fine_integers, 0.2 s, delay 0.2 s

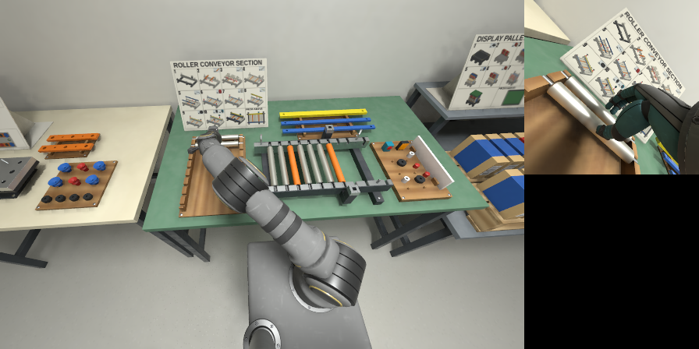R 622 311 865, 34 0 -94, 94 0 34, 31, tips 13 18 104, 20 61 105, 6 61 105. Base. Camera 11 154 1466, 57 -4 -82, -7 -100 0
62176,31125,86489,20329,20347,3559,3093,1258,1763,10443,1968,6119,10497,558,6112,10507,0,0,0

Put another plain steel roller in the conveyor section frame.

62162,31074,84042,20291,20393,3566,3126,1270,1690,10445,1965,6141,10495,554,6115,10467,2,-1,0
